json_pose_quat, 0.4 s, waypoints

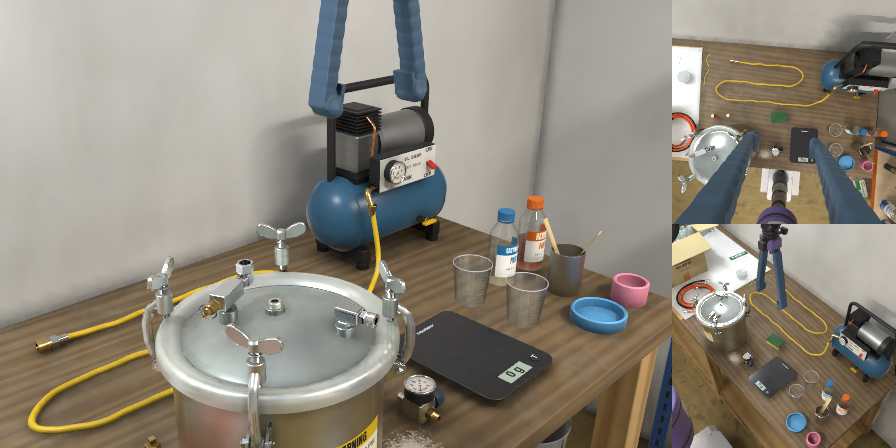R 698 9 437, -2 1 -100, -3 -100 -1, 131. Camera 25 690 642, 68 -62 -39, -68 -74 0
{"arm": {"position": [0.698, 0.009, 0.437], "rotation": [0.004, -1.000, 0.016, 0.011], "gripper": 0.131}}

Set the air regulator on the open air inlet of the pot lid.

{"arm": {"position": [0.644, 0.001, 0.286], "rotation": [0.045, -0.974, 0.178, 0.131], "gripper": 0.066}}
